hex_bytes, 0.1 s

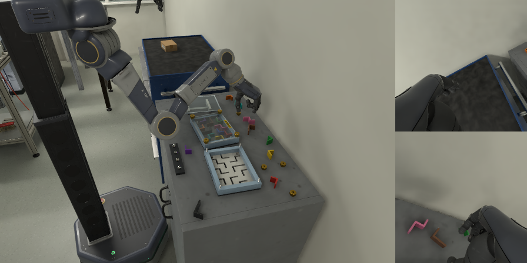R 196 528 847, -1 100 0, 100 1 -8, 30, tips 15 13 125, 15 73 125, 6 43 75, -10 40 66, -21 39 60. L -233 260 1325, 0 100 0, -90 0 -45, 96, tips 15 12 123, 21 -106 124, 4 -106 125, -13 -107 122, -28 -104 102. Base. Camera 643, 0 60 80, 100 0 0

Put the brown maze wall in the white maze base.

8528308768117FA89DCF780180F802801822800800800800800800800800800800800800800800800800000800800800800800800800800800800800800800800800800800800
